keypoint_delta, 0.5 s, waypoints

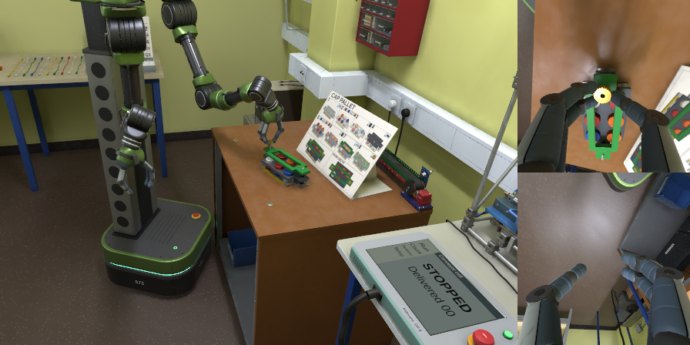R -377 751 1166, 15 99 -4, 74 -9 67, 50, tips 0 -34 146, 12 33 146, -12 33 146. L 75 719 1495, -3 100 -1, 85 3 52, 15, tips 0 17 144, 12 -16 146, -12 -15 146. Base. Camera 826, 2 50 86, 100 -4 0

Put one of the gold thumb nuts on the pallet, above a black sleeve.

R500500500t500500500i500500500m500500500 L503505500485500493511501509t500487495i500512496m500509497 B500500500
